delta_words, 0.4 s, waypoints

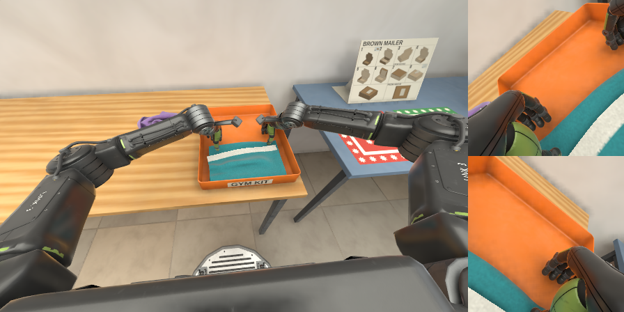R 145 498 496, -6 100 -1, -16 0 99, 51, tips 15 14 124, 21 80 125, 4 80 125, -13 81 122, -28 82 110. L -66 478 440, 6 100 -5, -2 -5 -100, 39, tips 15 -19 125, 21 -74 125, 4 -74 125, -13 -75 121, -28 -77 110. Base. Head -5 52. Camera 525, 0 79 61, 100 0 0

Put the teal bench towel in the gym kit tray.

R down 1 near 1 tipleft 1t500500500i500500500m500500500r500499500l500500500 L right 0 tipaway 0 close 1t500501500i500500500m500500500r500500500l500500500 B500500500
